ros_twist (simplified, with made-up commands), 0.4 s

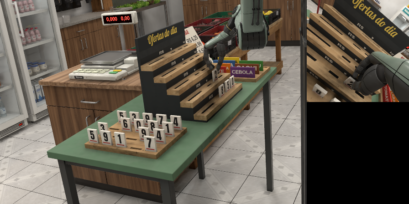R 287 -457 928, 5 -1 -100, 98 -20 5, 11, tips 19 41 149, 31 71 150, 8 72 151, -13 49 76. Base. Camera 19 1319 1391, 30 -90 -32, -95 -27 -13

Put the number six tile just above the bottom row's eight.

twist: {linear: {x: -0.003, y: -0.001, z: 0.023}, angular: {x: 0.00, y: 0.00, z: 0.00}}
gripper: {position: 0.012}
thumb: {thumb_x: 0.000, thumb_y: 0.000, thumb_z: 0.000}
index: {index_x: 0.000, index_y: 0.000, index_z: 0.000}
middle: {middle_x: 0.000, middle_y: 0.000, middle_z: 0.000}
ring: {ring_x: 0.000, ring_y: 0.000, ring_z: 0.002}
cmd_vel: {linear: {x: 0.000, y: 0.000}, angular: {z: 0.000}}
